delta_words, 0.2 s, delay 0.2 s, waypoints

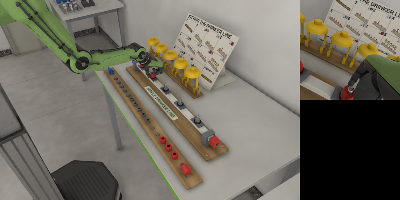R -28 688 1057, -11 97 20, 88 0 47, 20, tips 15 22 124, 15 71 125, 6 43 74, -10 40 66. Base. Camera 786, -4 63 77, 100 7 0

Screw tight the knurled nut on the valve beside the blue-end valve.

R left 2 away 1 tipnear 11 ccw 19 tipright 8 close 1t500500500i500499500m500500500r500500500 B500500500
